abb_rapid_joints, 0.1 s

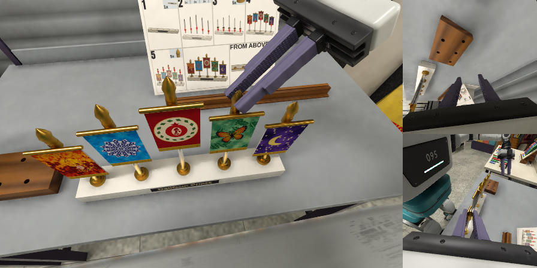R joints 110 65 -92 117 -36 71 -56, 331 -103 255, -21 72 -66, 96 28 0, 17. L joints 91 93 -85 97 123 -68 -51, 461 411 163, 42 -53 -74, 78 62 0, 51. Torso joints 254. Base. Head -10 55. Camera 140 -12 452, 57 -10 -82, -17 -99 0
T_ROB_R: MoveAbsJ [109.7,64.7,-92.2,116.6,-35.9,70.6,-56.5], vmax, fine, tool0;
T_ROB_R: g_MoveTo 17.5;
T_ROB_L: MoveAbsJ [91.1,92.6,-84.6,97.3,122.7,-68.2,-51.2], vmax, fine, tool0;
T_ROB_L: g_MoveTo 50.8;
Set_torso [253.9];
Set_base [0.0,0.0,0.0];
Set_head [-9.9,55.0];

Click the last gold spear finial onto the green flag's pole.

T_ROB_R: MoveAbsJ [109.3,64.6,-92.6,116.9,-36.7,70.4,-56.5], vmax, fine, tool0;
T_ROB_R: g_MoveTo 1.4;
T_ROB_L: MoveAbsJ [91.1,92.5,-84.5,97.2,122.6,-68.3,-51.1], vmax, fine, tool0;
Set_base [-0.1,0.0,0.0];
